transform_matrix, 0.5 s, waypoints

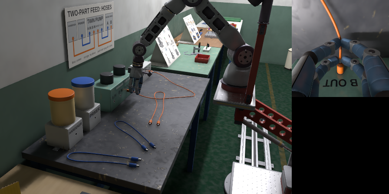R 814 203 54, 7 1 -100, -1 100 1, 0, tips 19 -5 148, 18 7 148, -18 9 146, -18 -10 146. Base. Camera 280 1584 654, 29 -87 -39, -94 -33 4
matrix: -0.998 -0.013 0.068 0.814 -0.012 1.000 0.008 0.203 -0.068 0.007 -0.998 0.054; gripper: 0.000; thumb: 0.019 -0.005 0.148; index: 0.018 0.007 0.148; middle: -0.018 0.009 0.146; ring: -0.018 -0.010 0.146
base: 0.000 0.000 0.000

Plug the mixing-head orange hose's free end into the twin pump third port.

matrix: -0.998 -0.013 0.069 0.818 -0.012 1.000 0.008 0.203 -0.069 0.007 -0.998 0.054; thumb: 0.019 0.023 0.130; index: 0.018 -0.032 0.121; middle: -0.018 -0.026 0.123; ring: -0.018 0.024 0.125
